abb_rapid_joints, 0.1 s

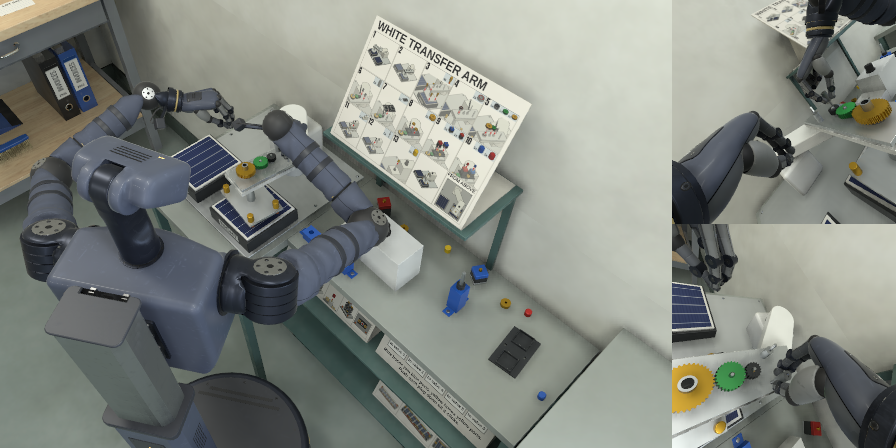R joints 65 28 -53 103 40 -94 50, 595 -99 971, 3 1 -100, 100 8 3, 5, tips 16 36 124, 24 55 125, 7 57 125, -10 43 56, -22 42 51. L joints 67 37 -59 77 114 -49 -50, 651 83 987, 20 -48 -86, -32 79 -52, 0, tips 15 -41 124, 23 -50 125, 7 -50 125, -10 -41 61, -22 -40 55. Torso joints 639. Base. Camera -496 -497 2101, 61 15 -78, 22 -98 -2
T_ROB_R: MoveAbsJ [65.1,27.6,-52.8,103.1,39.5,-94.3,49.7], vmax, fine, tool0;
T_ROB_R: g_MoveTo 5.2;
T_ROB_R: Set_thumb [16.1,35.6,124.4];
T_ROB_R: Set_index [23.7,54.8,125.4];
T_ROB_R: Set_middle [6.5,56.6,125.1];
T_ROB_R: Set_ring [-9.8,43.0,55.5];
T_ROB_R: Set_little [-21.9,41.8,50.9];
T_ROB_L: MoveAbsJ [67.4,37.3,-58.5,76.7,114.3,-48.7,-49.7], vmax, fine, tool0;
T_ROB_L: g_MoveTo 0.0;
T_ROB_L: Set_thumb [14.9,-41.0,124.1];
T_ROB_L: Set_index [23.2,-50.1,125.0];
T_ROB_L: Set_middle [6.7,-50.0,125.1];
T_ROB_L: Set_ring [-9.7,-40.7,60.9];
T_ROB_L: Set_little [-21.5,-40.3,55.3];
Set_torso [638.8];
Set_base [0.0,0.0,0.0];

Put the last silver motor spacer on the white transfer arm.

T_ROB_R: MoveAbsJ [63.1,28.1,-53.6,103.4,38.1,-92.6,50.1], vmax, fine, tool0;
T_ROB_R: g_MoveTo 0.0;
T_ROB_R: Set_thumb [17.9,49.1,119.9];
T_ROB_R: Set_index [22.0,47.4,122.6];
T_ROB_R: Set_middle [6.1,50.7,122.3];
T_ROB_R: Set_ring [-10.0,42.5,56.0];
T_ROB_R: Set_little [-21.4,41.3,51.3];
T_ROB_L: MoveAbsJ [67.4,37.3,-58.5,76.8,114.3,-48.7,-49.6], vmax, fine, tool0;
T_ROB_L: Set_thumb [15.2,-44.7,123.0];
T_ROB_L: Set_index [22.7,-48.0,124.2];
T_ROB_L: Set_middle [6.5,-48.3,124.3];
T_ROB_L: Set_ring [-9.8,-40.4,61.5];
T_ROB_L: Set_little [-21.3,-40.3,55.2];
Set_base [0.0,-0.1,0.0];
